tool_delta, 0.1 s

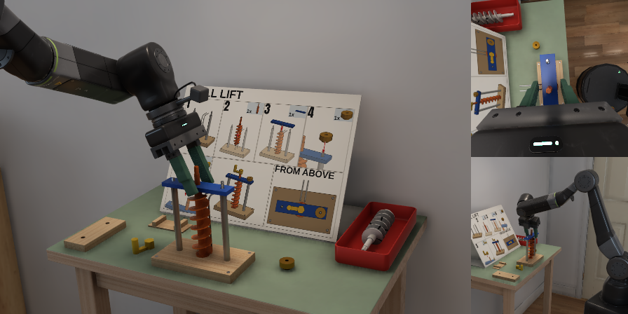R -85 372 1014, 36 91 -19, -48 0 -88, 44. Camera 531, -2 31 95, 100 5 0

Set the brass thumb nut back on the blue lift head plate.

R518498478503494490500
